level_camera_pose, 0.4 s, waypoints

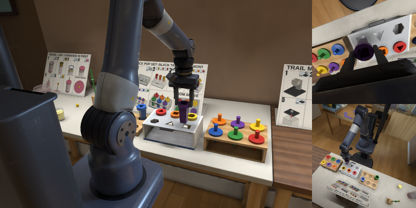R 91 396 821, 0 100 0, -91 0 41, 51. Base. Camera 596, -3 43 90, 100 6 0
R523599455500600500409500541051 B500500500

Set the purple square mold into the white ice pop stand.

R526599454500600500409500541039
